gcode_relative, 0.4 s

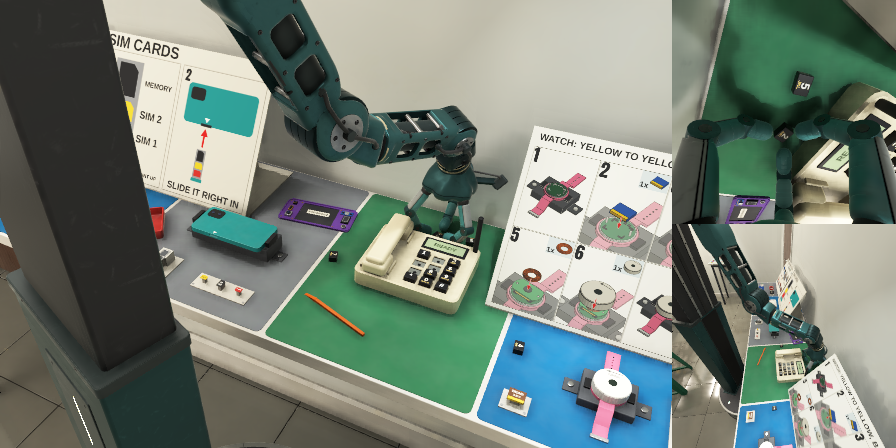R 501 -32 10, -16 -2 -99, -94 -31 16, 29, tips 0 -23 137, 20 11 137, -20 12 137. Base. Camera -268 -554 734, 55 57 -61, 72 -69 0

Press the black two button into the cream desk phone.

G91 G1 X0.3 Y0.2 Z-5.8 A0.0 B0.0 C0.0 S29.4
